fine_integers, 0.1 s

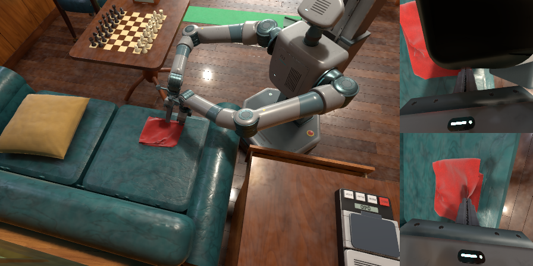R 710 -273 488, 44 19 -88, -63 -63 -46, 2. L 650 -223 470, 18 -17 -97, -71 -71 0, 2. Camera 885 471 1604, -22 -44 -87, -85 52 -5
71028,-27321,48801,-25000,11058,-4791,216,65027,-22308,47031,28009,-11602,3485,170

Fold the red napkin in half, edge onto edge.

71020,-27325,48827,-24992,11055,-4800,0,65468,-22286,48396,27845,-11530,3878,0
